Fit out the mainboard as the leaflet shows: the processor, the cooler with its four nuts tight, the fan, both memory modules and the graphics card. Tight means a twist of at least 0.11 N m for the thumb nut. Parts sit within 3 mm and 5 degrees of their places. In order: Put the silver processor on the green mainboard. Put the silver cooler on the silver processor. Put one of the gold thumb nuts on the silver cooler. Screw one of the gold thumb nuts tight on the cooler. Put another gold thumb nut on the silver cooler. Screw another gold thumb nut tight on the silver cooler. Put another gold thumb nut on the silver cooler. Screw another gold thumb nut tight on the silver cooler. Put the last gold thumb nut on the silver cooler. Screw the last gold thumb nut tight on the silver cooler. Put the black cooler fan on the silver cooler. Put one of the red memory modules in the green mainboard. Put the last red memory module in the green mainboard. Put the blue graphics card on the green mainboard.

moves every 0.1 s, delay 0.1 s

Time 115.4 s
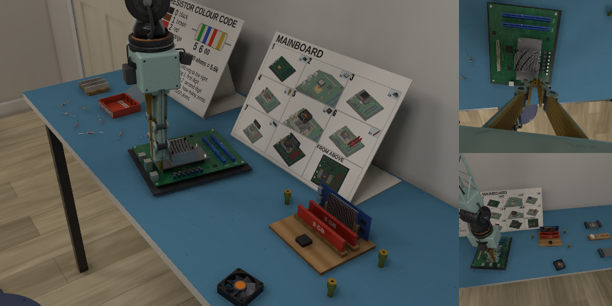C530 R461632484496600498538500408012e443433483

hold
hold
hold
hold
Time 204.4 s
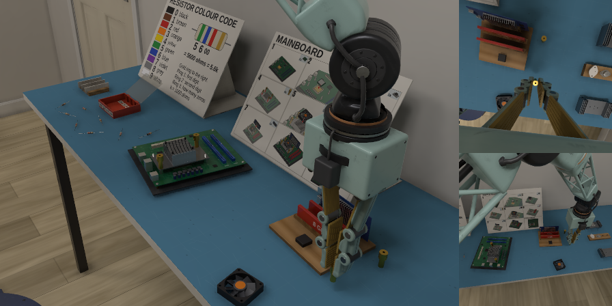C530 R545630396499600498560499420013e461470424

R496467502
R489475510
R483483518500498501500
R478494525500496501500
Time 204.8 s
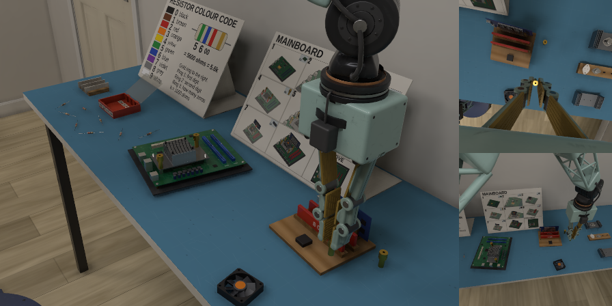C530 R542618399499600498560499420013e456460426

R477499527500495501500
R477502527501495501500
R478500526501495501500
R477499525501496501500
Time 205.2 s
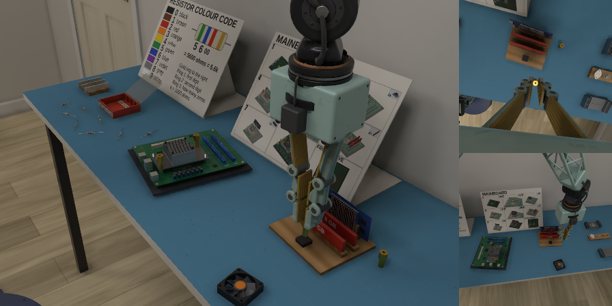C530 R533618410499600497566498425013e453451432

R478498526501495501500
R478499525501495501500
R478500524500495502500
R477500525500495502500
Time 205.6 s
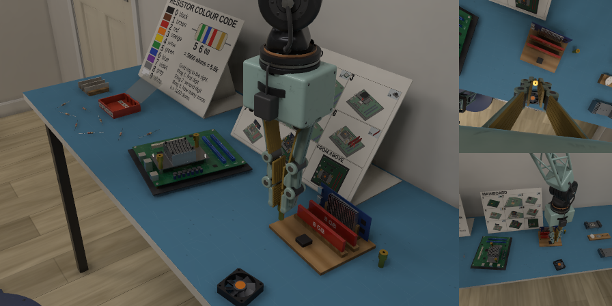C530 R523617420500600497571498430013e449444438

R477500526501495501500
R477499526501495501500
R477499527501495501500
R478501528501495501500
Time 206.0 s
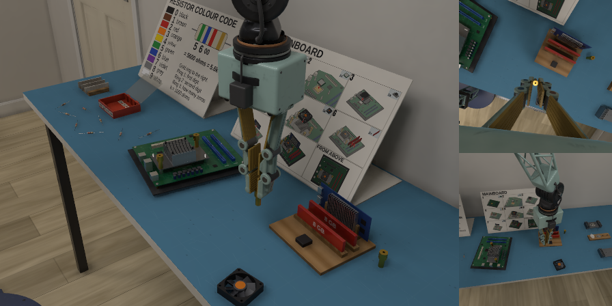C530 R514617431500600497576498435013e446439444

R478500526501495501500
R478501525501495501500
R478502526501496502500
R477501525500496502500
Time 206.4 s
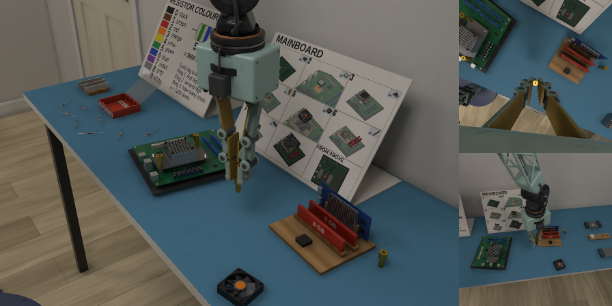C530 R505618442500600497580498441013e444434451

R477500526500495501500
R477500526501495501500
R477499525501495501500
R478499524501495501500
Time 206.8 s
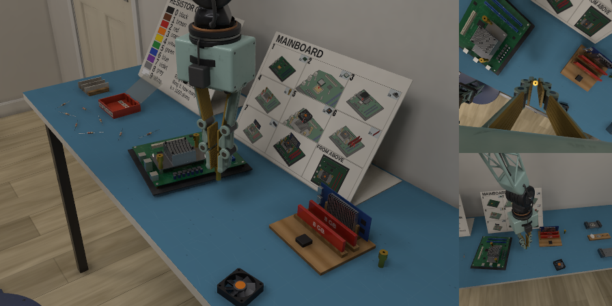C530 R495618453500600497584498446013e441430458

R478498525501495501500
R478499525501495501500
R477500525501495501500
R476501525501495501500
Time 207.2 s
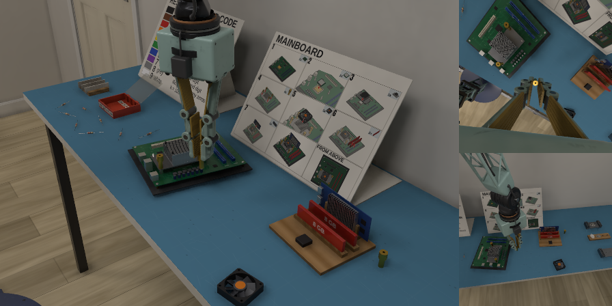C530 R486618464500600497588498453013e438427465

R476501526501495501500
R476501526501495501500
R476500525500495501500
R476500524500495501500
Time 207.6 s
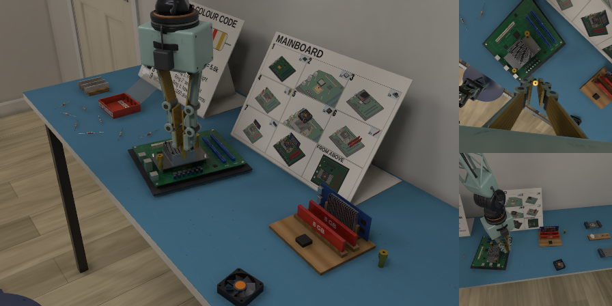C530 R476618474500600497591498459013e435424473

R477500525501495501500
R477500525501496501500
R478499526
R478499527501499501500
